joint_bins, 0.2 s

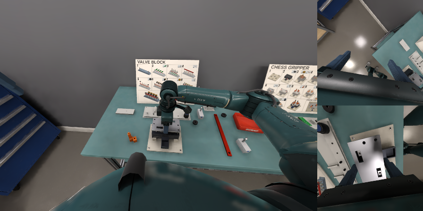R joints 68 34 -79 108 -108 94 -3, 410 -106 950, 0 0 -100, -97 25 0, 75. L joints -2 119 17 111 -69 81 -134, 403 400 1209, 24 8 -97, 34 -94 0, 110. Torso joints 464. Base. Head -10 45. Camera 110 -14 1395, 70 -12 -71, -17 -98 0

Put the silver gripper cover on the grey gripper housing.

128 128 128 128 128 128 128 153 128 128 128 128 128 128 128 255 128 128 128 128 128 128
